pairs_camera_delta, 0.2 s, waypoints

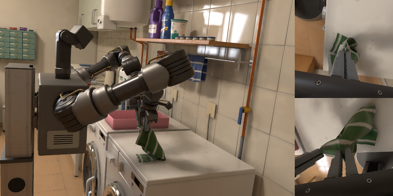R -5 134 1320, -12 79 60, 29 61 -74, 8. L -35 124 1398, 6 100 -4, 93 -4 37, 2. Base. Camera 1375, 8 -98 -18

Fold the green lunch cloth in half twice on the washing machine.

R: position x=-3 y=-1 z=+19 rotation rx=+0.0 ry=+0.0 rz=-0.1 grip=-3 | L: position x=-3 y=+0 z=+20 rotation rx=+0.2 ry=+0.0 rz=+0.1 grip=+2
